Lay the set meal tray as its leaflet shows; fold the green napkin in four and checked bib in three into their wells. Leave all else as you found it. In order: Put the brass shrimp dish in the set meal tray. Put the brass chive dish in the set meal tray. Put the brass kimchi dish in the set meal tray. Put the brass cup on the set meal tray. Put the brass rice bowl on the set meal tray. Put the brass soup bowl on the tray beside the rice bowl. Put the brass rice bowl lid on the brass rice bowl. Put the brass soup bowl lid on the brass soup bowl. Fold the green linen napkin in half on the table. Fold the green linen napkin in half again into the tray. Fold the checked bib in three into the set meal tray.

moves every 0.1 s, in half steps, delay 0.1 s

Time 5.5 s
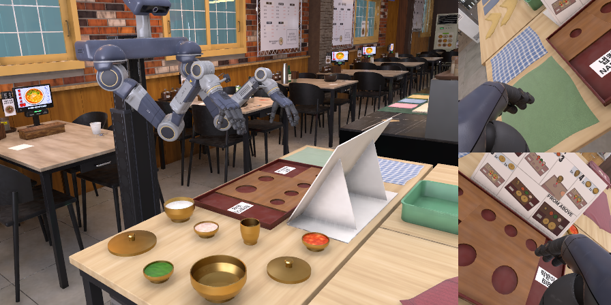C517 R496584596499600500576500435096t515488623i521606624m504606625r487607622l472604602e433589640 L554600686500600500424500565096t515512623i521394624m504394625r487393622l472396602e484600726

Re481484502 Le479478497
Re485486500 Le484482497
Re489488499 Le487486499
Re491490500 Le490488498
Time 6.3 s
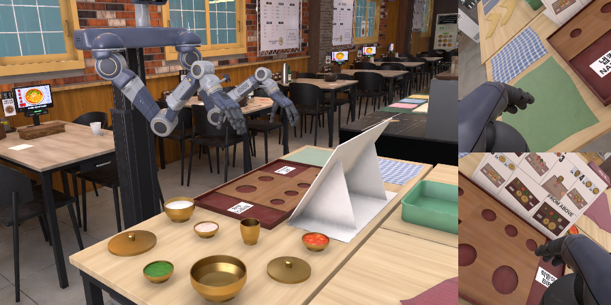C517 R496584596500600500576500435096t515488623i521606624m504606625r487607622l472604602e428585641 L554599686500600500424500565096t515512623i521394624m504394625r487393622l472396602e479595725

hold
hold
B502500500
B508499500
B516498500
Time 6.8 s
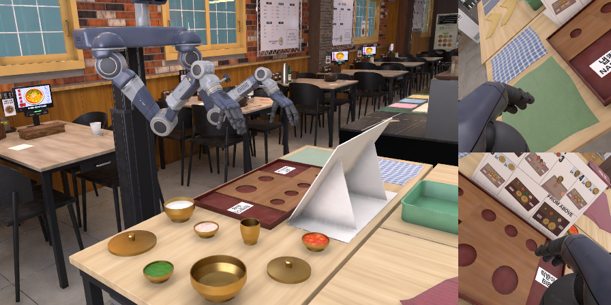C517 R496584596500600500576500435096t515488623i521606624m504606625r487607622l472604602e429585640 L554599686500600500424500565096t515512623i521394624m504394625r487393622l472396602e480595724

B525497500
R501502494 B534497500
B542496499
B547495499
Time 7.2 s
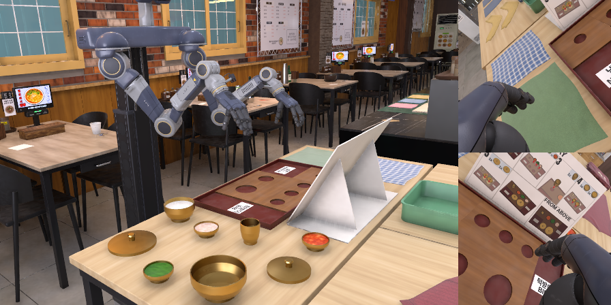C517 R505584587500600500576500435096t515488623i521606624m504606625r487607622l472604602e439585630 L563599677500600500424500565096t515512623i521394624m504394625r487393622l472396602e490595714

B551495500
B554495500
B556494499
B555494499
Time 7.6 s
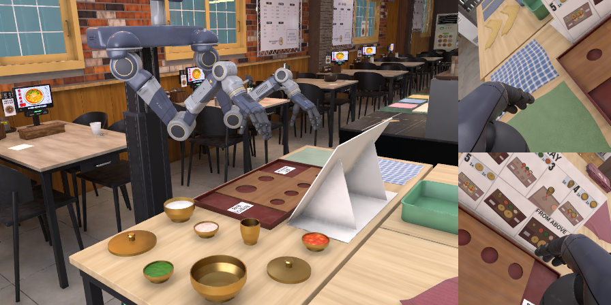C517 R521584570500600500575500434096t515488623i521606624m504606625r487607622l472604602e455585612 L579599660500600500424500565096t515512623i521394624m504394625r487393622l472396602e506595697

B553494500
B550495500
B546496500
B540496499
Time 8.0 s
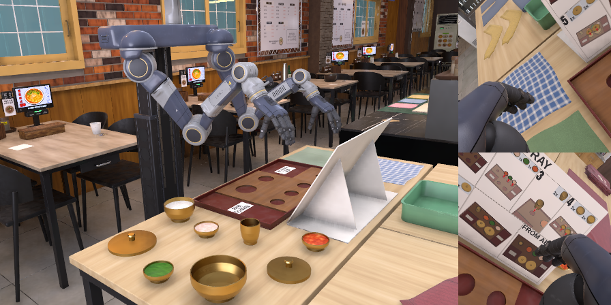C517 R536584552499600500575500434096t515488623i521606624m504606625r487607622l472604602e470585596 L595599643500600500424500566096t515512623i521394624m504394625r487393622l472396602e521595681

B532496499
L496496500 B523498500
B515499500
hold
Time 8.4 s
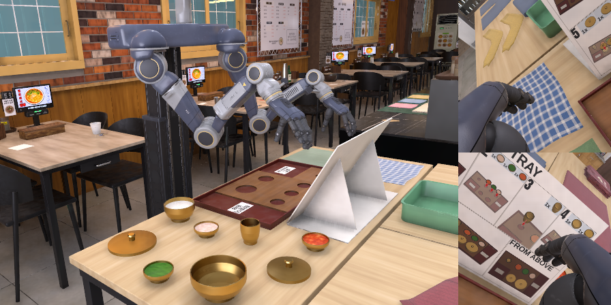C517 R545584543499600500575501434096t515488623i521606624m504606625r487607622l472604602e477585588 L604599633500600500424500566096t515512623i521394624m504394625r487393622l472396602e529595672

hold
hold
hold
hold
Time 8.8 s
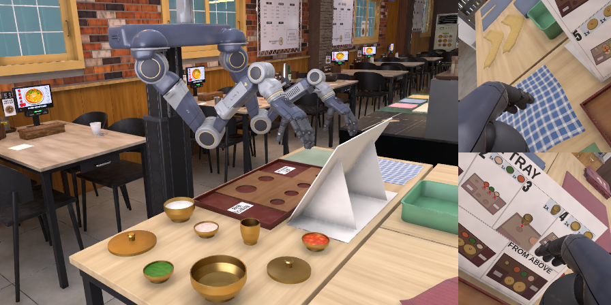C517 R545583543500600500575500434096t515488623i521606624m504606625r487607622l472604602e478585588 L604599633500600500424500566096t515512623i521394624m504394625r487393622l472396602e529595672

hold
hold
hold
hold
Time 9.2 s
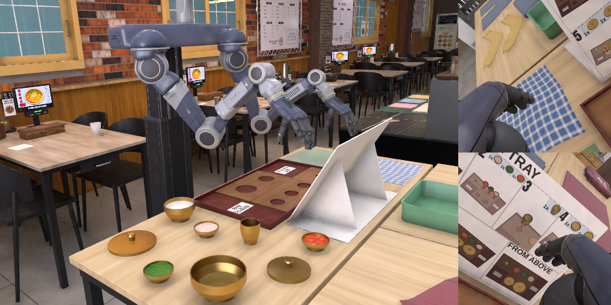C517 R546584543500600500575500434096t515488623i521606624m504606625r487607622l472604602e478585588 L604599632500600500425500566096t515512623i521394624m504394625r487393622l472396602e529595672

hold
Ri501500500r500492501l500499501
Ri502500500m501500500r500462496l502480507
Rm502500500r502437471l505448498
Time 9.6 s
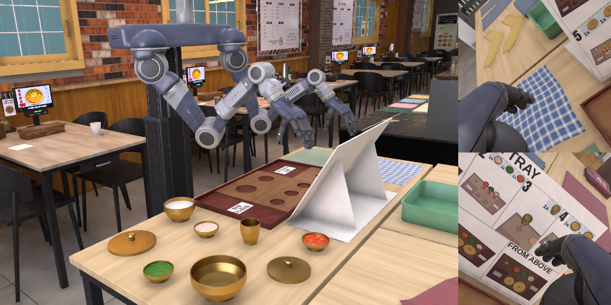C517 R545584543500600500575500434096t515488623i522605624m504606625r487602622l472603603e478585588 L604599633500600500425500566096t515512623i521394624m504394625r487393622l472396602e529595672

Ri502500500r502445450l507437471
Rr502472451l505457452
Rr501495472l502486460
Rl500500482
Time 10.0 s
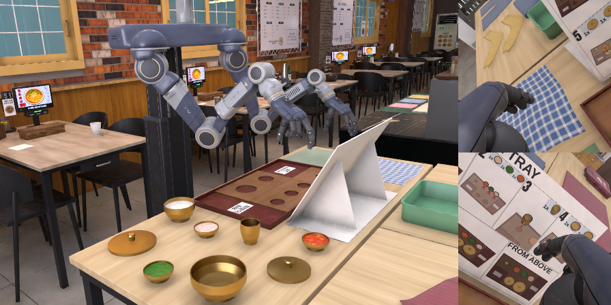C517 R545584543500600500575500434096t515488623i524605624m506606625r489540572l479537570e478585588 L604599633500600500425500566096t515512623i521394624m504394625r487393622l472396602e529595672

Rr500501497
R489502495t500505501i500495501m500495500r500500498l501500498 L498498504
R475506487500502500500 L502498510500498500500
R461512475500504500500m500495500 L504496520500494500500
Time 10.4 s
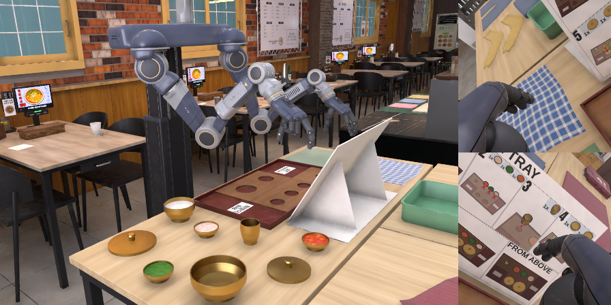C517 R544584542500600500575500434096t515490624i524602625m506604625r490540567l479539560e476586588 L604599633500600500424500565096t515512623i521394624m504394625r487393622l472396602e529595672

R449516468500504500500t500508502i500496501r500500499l500500499 L505494527500492500500
R436518462500504500500t500501500i499500500 L507494532500492500500
R427518458500506500500i500501500 L509494537500490500500
R422520453500506500500 L510492540501490498500
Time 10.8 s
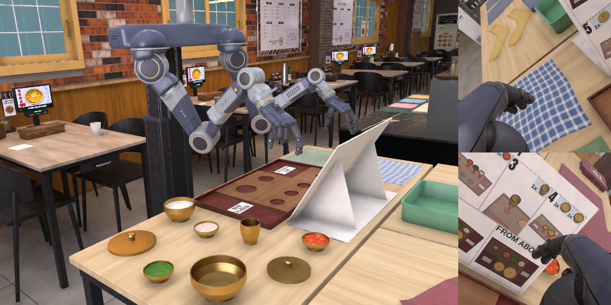C517 R533588535500600500573500432089t515496625i523599626m506601625r490540566l479539559e469591585 L606599639500600500421500561096t515512623i521394624m504394625r487393622l472396602e530594674

R422524453500506500500r500500501 L511492538501490498500
R424524454500506500500t500499500 L511492538500490500500
R424522454500506500500i500499500 L511494538500490500500
R424522454500506500500 L513494539500490500500
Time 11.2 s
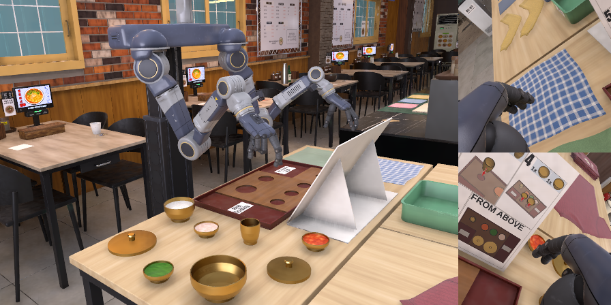C517 R516593524500600500570500428093t515493624i524601625m506600625r490540566l478539559e460596583 L609597648500600500416500555096t515512623i521394624m504394625r487393622l472396602e531594675

R426522455500506500500 L513492539500490500500
R424520454500506500500 L511492538500490500500
R424522454500506500500e479506497 L511492538501490498500
R426526455500506500500 L511492538501490498500
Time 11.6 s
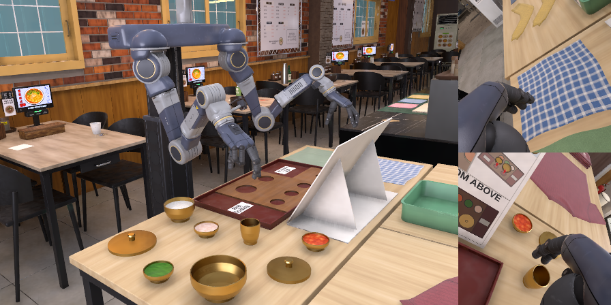C517 R500598514500600500566500425092t515493624i524600626m506600625r490540566l478539559e453598582 L613596656500600500412500548096t515512623i521394624m504394625r487393622l472396602e532593677

R427534458500506500500 L511494538500490500500
R432546460 L511494538500490500500
R443558467500502500500 L511492538500490500500
R453562472500502500500 L510494535500490500500
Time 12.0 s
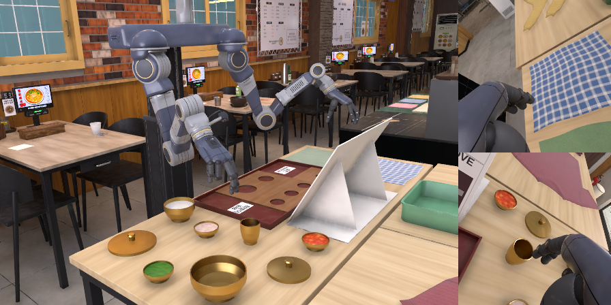C517 R486607505500600500564500423092t515493624i524600626m506600625r490540566l478539559e445600582 L616595665500600500409500541096t515512623i521394624m504394625r487393622l472396602e534591679

R465560480 L507494532501492498500
R474550486 L505494527501494498500
R480538491 L504496520500496500500
R486522496 L503498512500496500500
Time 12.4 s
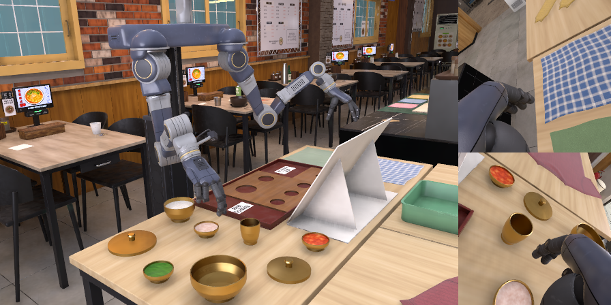C517 R479619501500600500563500423092t515493624i524600626m506600625r490540566l478539559e438601585 L618594671500600500407500536096t515512623i521394624m504394625r487393622l472396602e535590680

R492508498 L499498506
hold
hold
hold
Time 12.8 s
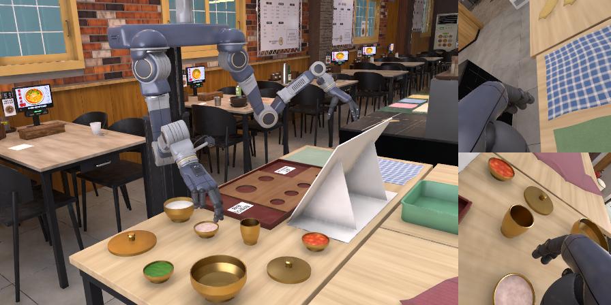C517 R478621501500600500563500423092t515493624i524600626m506600625r490540566l478539559e437601585 L618594672500600500406500535096t515512623i521394624m504394625r487393622l472396602e535590681

hold
R497500501
hold
L496496500
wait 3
R496504500
